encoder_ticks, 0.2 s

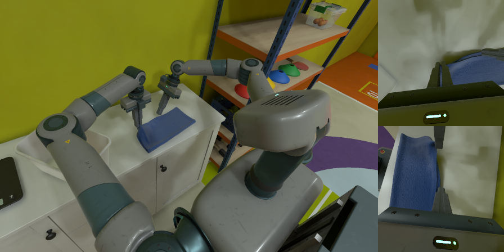R joints 99 38 -107 82 -59 64 -59, 688 -171 36, -3 43 -90, 100 7 0, 0. L joints 90 10 -86 79 90 -94 77, 651 -23 55, 0 0 -100, 12 -99 0, 6. Torso joints 574. Camera 22 284 739, 49 -52 -70, -63 -77 13
3170,2484,826,2985,1371,2778,1378,0,3078,2160,1067,2951,3067,981,2920,6,574

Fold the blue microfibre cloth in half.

3168,2484,825,2985,1369,2774,1379,0,3078,2160,1067,2951,3067,980,2919,6,574
